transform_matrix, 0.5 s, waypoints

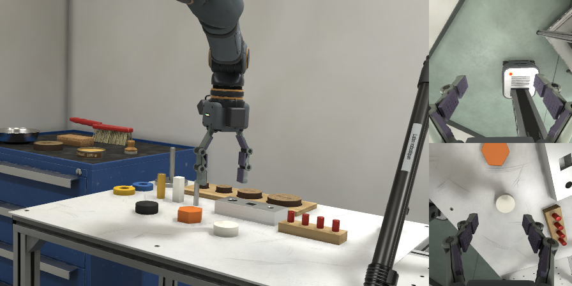R 353 -595 113, 0 1 -100, 29 -96 -1, 76. L 532 216 163, 0 0 -100, 0 -100 0, 106. Camera -722 -364 326, 97 -19 -13, -19 -98 5
right matrix: 0.957 0.292 -0.001 0.353 0.292 -0.956 0.008 -0.595 0.001 -0.008 -1.000 0.113; gripper: 0.076
left matrix: 1.000 -0.001 -0.001 0.532 -0.001 -1.000 0.002 0.216 -0.001 -0.002 -1.000 0.163; gripper: 0.106

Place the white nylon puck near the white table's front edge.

right matrix: 0.909 0.418 0.000 0.352 0.418 -0.909 0.001 -0.605 0.000 -0.001 -1.000 0.071
left matrix: 1.000 -0.001 -0.001 0.532 -0.001 -1.000 0.001 0.216 -0.001 -0.001 -1.000 0.163
